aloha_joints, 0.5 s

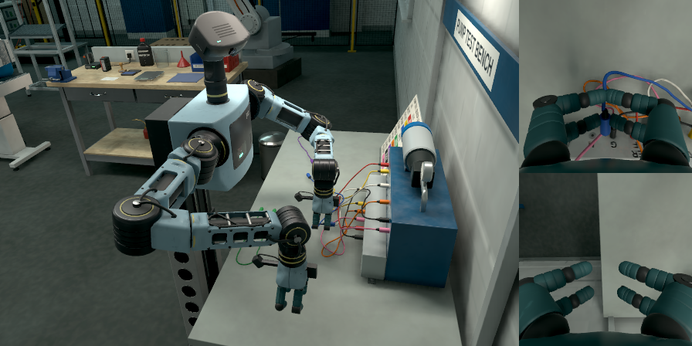R joints 69 98 -79 125 87 -80 -62, 345 -401 184, 0 0 -100, 1 100 0, 29, tips 19 -22 109, 19 23 109, -19 23 109, -19 -23 109. L joints 57 23 -83 107 59 -93 -7, 360 18 86, -1 1 -100, -2 100 1, 0, tips 19 5 108, 19 -5 108, -19 -12 108, -19 12 108. Torso joints 811. Base. Camera 483 -1048 917, -25 83 -50, 96 26 -6
[0.989, 0.394, -1.447, 1.869, 1.034, -1.626, -0.123, 0.00, 0.019, 0.005, 0.108, 0.019, -0.005, 0.108, -0.019, -0.012, 0.108, -0.019, 0.012, 0.108, 1.205, 1.707, -1.377, 2.175, 1.510, -1.403, -1.082, 0.26, 0.019, -0.022, 0.109, 0.019, 0.023, 0.109, -0.019, 0.023, 0.109, -0.019, -0.023, 0.109, 0.811, 0.000, 0.000, 0.000]

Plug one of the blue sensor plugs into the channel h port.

[0.970, 0.224, -1.476, 1.465, 0.993, -1.460, -0.342, 0.00, 0.019, -0.007, 0.096, 0.019, 0.013, 0.089, -0.019, 0.008, 0.089, -0.019, -0.008, 0.089, 1.206, 1.708, -1.377, 2.178, 1.511, -1.403, -1.081, 0.26, 0.019, -0.022, 0.109, 0.019, 0.023, 0.109, -0.019, 0.023, 0.109, -0.019, -0.023, 0.109, 0.811, 0.000, 0.000, 0.000]
